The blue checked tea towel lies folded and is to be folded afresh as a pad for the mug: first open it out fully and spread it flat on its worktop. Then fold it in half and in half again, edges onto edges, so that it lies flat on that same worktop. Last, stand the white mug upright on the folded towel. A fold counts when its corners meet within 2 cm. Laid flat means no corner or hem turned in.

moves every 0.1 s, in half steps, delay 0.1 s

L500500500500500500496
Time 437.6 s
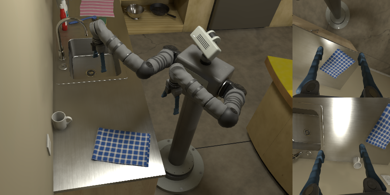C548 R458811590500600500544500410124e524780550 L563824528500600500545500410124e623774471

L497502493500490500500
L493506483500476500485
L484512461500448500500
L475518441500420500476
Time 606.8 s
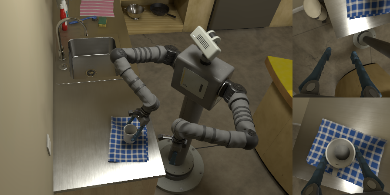C548 R509875508457586474448500585078e486790586 L569851460501600500526500596071e651796455

R502514502
hold
hold
hold
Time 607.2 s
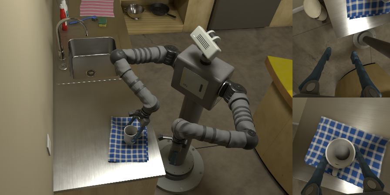C548 R509877508457586474448500585078e486791585 L569851460500600500526500596071e651796455

R500502500500500500534
hold
hold
hold
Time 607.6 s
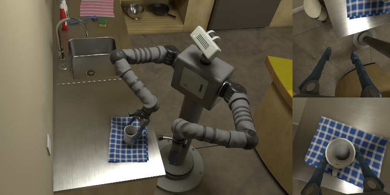C548 R509877509457586474448500585087e486791585 L569851460500600500526500596071e651796455

hold
hold
R500498500
R506488503
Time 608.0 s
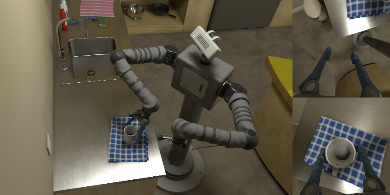C548 R509877508457586474448500585112e486792585 L569851460500600500526500596071e651796455

R513474508
R524452514
R533434521
R536420528
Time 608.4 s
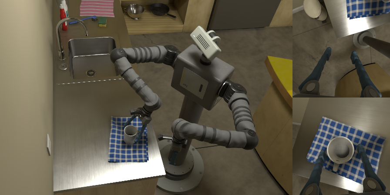C548 R512871510457586473448500585112e487787586 L569851460500600500526500596071e651796455

R533414536
R518412551
R502412567
R485414585
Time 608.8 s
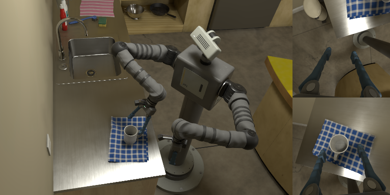C548 R516856518457586473447500585112e487778593 L569851460500600500526500596071e651796455

R471416595
R466416598
R465420596
R471434581
